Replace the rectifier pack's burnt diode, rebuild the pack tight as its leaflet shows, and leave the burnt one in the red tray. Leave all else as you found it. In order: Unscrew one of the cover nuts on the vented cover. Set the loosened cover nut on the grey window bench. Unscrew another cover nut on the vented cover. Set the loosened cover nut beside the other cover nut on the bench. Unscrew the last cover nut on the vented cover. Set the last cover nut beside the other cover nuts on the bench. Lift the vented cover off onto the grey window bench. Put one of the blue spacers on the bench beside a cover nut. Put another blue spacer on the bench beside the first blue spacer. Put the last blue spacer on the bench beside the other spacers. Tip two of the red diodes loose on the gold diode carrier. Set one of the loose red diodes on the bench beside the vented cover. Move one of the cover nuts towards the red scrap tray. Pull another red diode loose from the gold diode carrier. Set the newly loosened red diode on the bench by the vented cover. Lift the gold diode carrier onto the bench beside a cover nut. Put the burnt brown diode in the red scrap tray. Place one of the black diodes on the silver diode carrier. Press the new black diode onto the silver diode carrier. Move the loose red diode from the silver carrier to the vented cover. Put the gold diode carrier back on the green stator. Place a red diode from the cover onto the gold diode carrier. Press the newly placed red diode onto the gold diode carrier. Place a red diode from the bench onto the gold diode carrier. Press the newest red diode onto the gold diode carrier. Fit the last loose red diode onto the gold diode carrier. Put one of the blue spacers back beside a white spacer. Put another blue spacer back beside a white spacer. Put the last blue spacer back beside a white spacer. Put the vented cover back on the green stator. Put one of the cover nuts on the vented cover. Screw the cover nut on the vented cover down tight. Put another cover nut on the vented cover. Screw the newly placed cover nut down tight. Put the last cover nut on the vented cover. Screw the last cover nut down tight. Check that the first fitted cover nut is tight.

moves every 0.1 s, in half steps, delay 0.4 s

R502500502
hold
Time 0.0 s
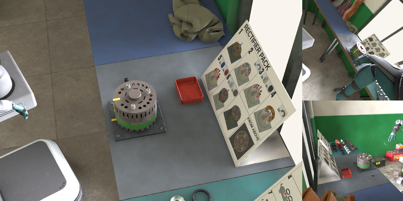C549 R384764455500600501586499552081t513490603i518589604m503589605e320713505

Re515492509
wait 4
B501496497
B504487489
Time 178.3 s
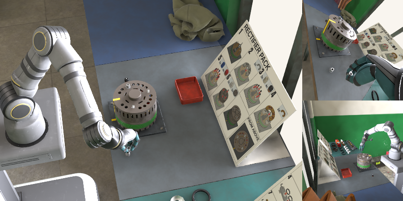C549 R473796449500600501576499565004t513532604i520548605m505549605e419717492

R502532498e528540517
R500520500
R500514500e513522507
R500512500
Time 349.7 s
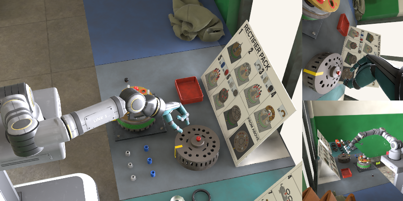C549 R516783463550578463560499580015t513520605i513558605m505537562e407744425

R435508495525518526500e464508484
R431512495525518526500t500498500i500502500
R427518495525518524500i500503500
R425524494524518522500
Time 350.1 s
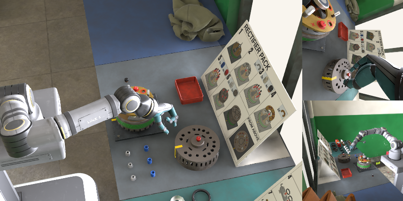C549 R504784463530592473569499573015t513520605i513558605m505537562e401743423

R425532492522518520500t500493500i500507500
R427538491522516518500t500498500i500502500
R429540493520514514500t500493500i500506500e436526488
R431540495517514512500t500499500i500501500
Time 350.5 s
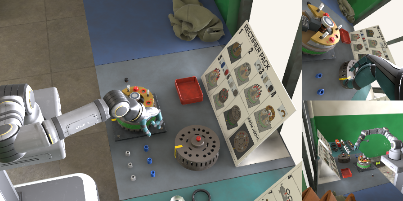C549 R492787462515598484576499565018t513518605i513561605m505537562e395745421

R441534498513512511500t500493500i500506500
R456526498509508507500t500489500i500510500
R476516498
hold
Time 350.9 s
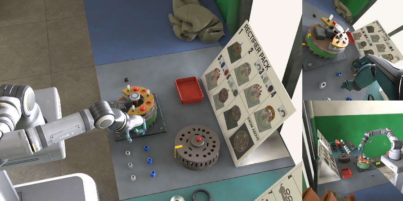C549 R476795461503600498583499556026t513513605i513566605m505537562e380749418

R500502500500500502500
hold
hold
hold
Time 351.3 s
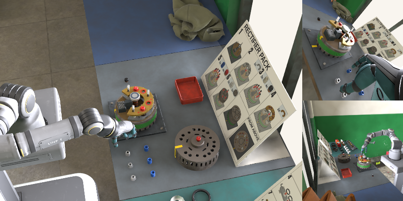C549 R470798461500600502585499553040t513504605i513575606m505537562e374750418

Rt500499500i501502500m500500504
Rt500495500i503507500m499504519
Rt500491499i505511499m499520535
Rt500490499i506510499m500546538
Rt500492498i504507499m501548524
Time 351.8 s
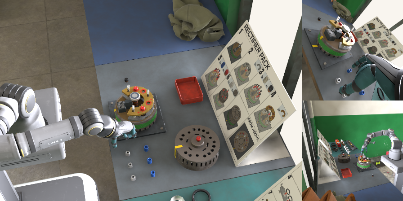C549 R470799461500600502585499553042t513502605i513576605m505537562e374750418

Rt500496499m501533507
Rm501516500
hold
Rt500503501i500497501m500499500
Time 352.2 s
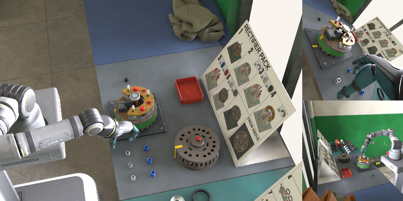C549 R470799461500600502585499553072t513492604i519588605m504565603e375750418

R500504500t500506502i500499501m500497500
R500510500t500510503i500497501m500495500
R500520500t500506500i500496500
R502526500t500506500i500493500m500493500
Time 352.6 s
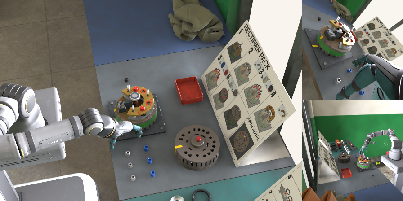C549 R470799461500600502585499553081t513490603i520589604m505589605e375750418

R502528502t500508499i501489500m500489500
R500528502t500509500i501489500m500488500
R500528500t500510500i500489500m500488500e502512496
R500528500t500510500i500489500m500488500
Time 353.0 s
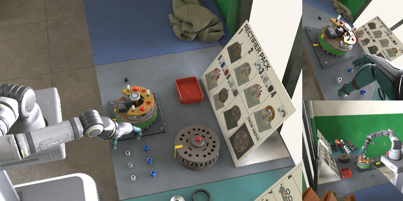C549 R470802460500600502585499553071t513499605i519582606m505583605e374751418

R500524500t500509500i500489500m500488500
R500520500t500509500i500488500m500488500
Rt500509500i500494500m500495500
Rt500504500i500495500m500495500
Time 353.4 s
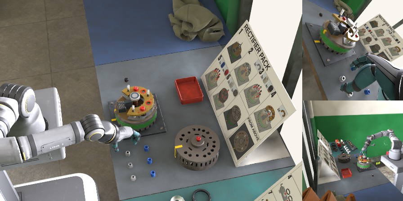C549 R470806460500600502585499553049t513509605i520570606m505570605e375752418

Rt500505500m500498500
Rt500504499i500496499m500496499
Rt500502500i500499500m500499500
R502500500
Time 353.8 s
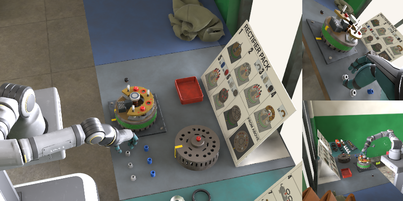C549 R470809460500600502585499553027t513519605i520558606m505558606e375753417

R504506500i500501500
R506512499
R508518499
R508522499
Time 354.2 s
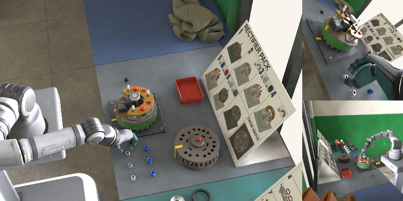C549 R470809460500600502585499553020t513523605i520556605m505555605e375753417

R506522499
R504520500
R502516500
R502512500
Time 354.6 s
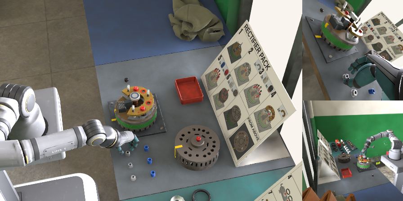C549 R470812460500600502585500553022t513522605i520556605m505556605e376753417

hold
hold
hold
Rt500505499i500498500m500497500
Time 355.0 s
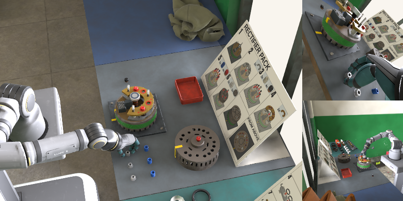C549 R471815460500600502585499553022t513522605i520556605m505556605e377754417

Rt500507499i500495500m500494500
hold
Rt500504500i500495500m500494500
Rt500503500i500495500
Rt500503499i500499499m500498498
Rt501508497i499498498m500496497
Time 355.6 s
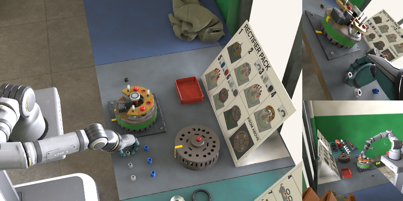C549 R471816460500600502585499553016t513525604i520554605m505553606e377754417

Rt501510496i499497498m500495497
Rt501507498i499498500m500496499
Ri499497499
Rt500506498i499497499m499495498
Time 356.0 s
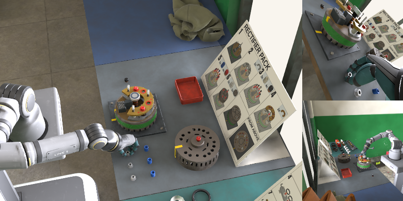C549 R471816460500600502585499553009t513528605i520549605m505549606e377754417

hold
hold
R500496500
R500492500
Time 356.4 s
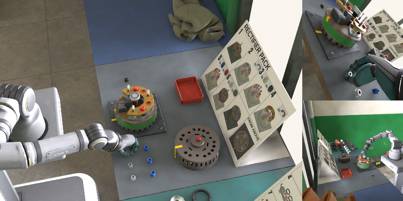C549 R471816460500600502585499553008t513530604i520550605m506550605e377754417

R502486500
R502480502
R502474502
R500472500
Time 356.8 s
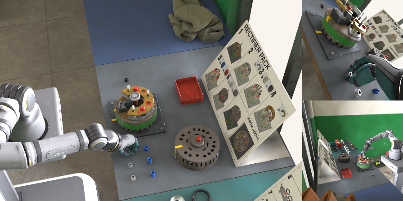C549 R471816460500600502585499553007t513529604i519550604m505549605e377754417

R500480500e496502500
Rt499507498
hold
hold
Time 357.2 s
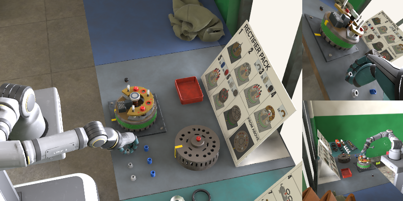C549 R471812460500600502585499553007t513529604i519550604m505549605e377753417

hold
Re503456514
Re507416529
Re512396543
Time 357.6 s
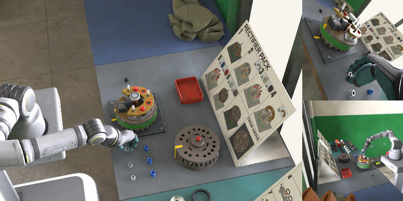C549 R471810460500600502585499553007t513530604i519550604m505549605e376753417

Re517404547
Re519416548
Re519428548
Re519440548
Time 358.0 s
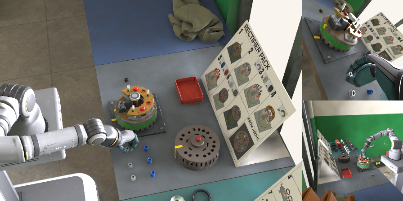C549 R471810460500600502585500553007t512530604i519550604m505549605e377746419

Re519448546
Re519454544
Re520460542
Re520464540
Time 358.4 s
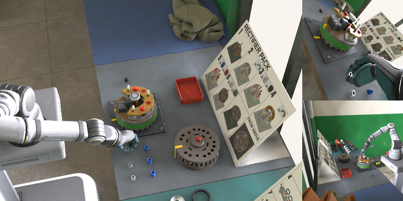C549 R471810460500600502585500553007t512530604i519550604m505549605e380730428

Re518468540
hold
Re508488517
hold
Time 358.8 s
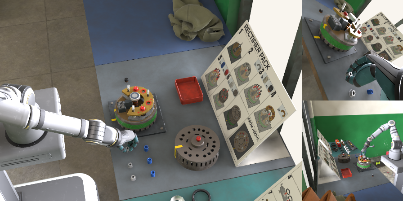C549 R471810460500600502585500553007t512530604i519550604m505549605e384721436

hold
hold
R502478502500502500500
R502454504500506500500
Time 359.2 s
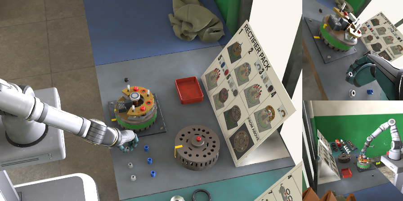C549 R471810460500600502585499553007t512530604i519550604m505549605e386717442

R501426512500510500500
R502408522500512500500
R508402537500512500500t499508497
R515408553500514500500t500510496i500496499m500494497
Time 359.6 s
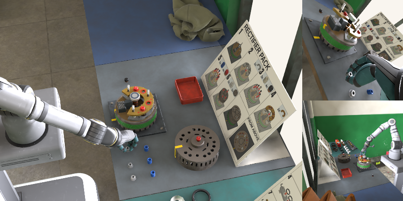C549 R471809460500600502585499553007t512530604i519550604m505549605e386716443

R527426570500512502500
R539440583502512502500t501509497
R546454592502508500500m500493497
R550464595502508500500
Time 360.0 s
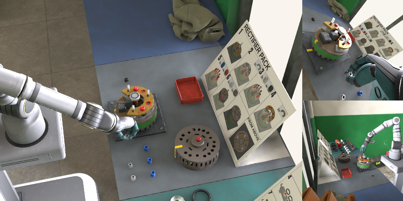C549 R471793464500600501588499547007t512530603i519550604m505549605e380709455

R550474599t501507498m500494497
R549482602500504500500t500505499i499498500m500495498
R543492602500500498500t501505499
R537500603500498498500t501507498i499497499
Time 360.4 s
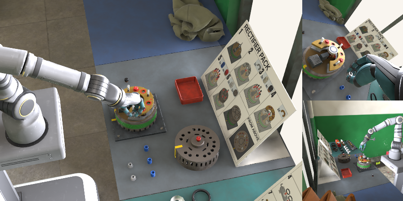C549 R478781478499600501592500540005t511531603i520550605m505549605e381706466

R535504605502494498500t501508497i499496498m500494497
R533506607502492500500t501509497i499495498
R531510607502490500500
R529512606500488500500t501510497m500493497
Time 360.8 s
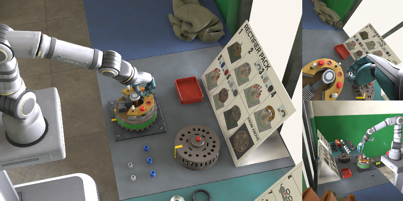C549 R486778496499600501593500537006t512531603i520550605m505549605e389705478

R527514606500486498500
R527516606500486498500e530534575
R527522606502486500500e528542578
R525530604502484500500e528548576
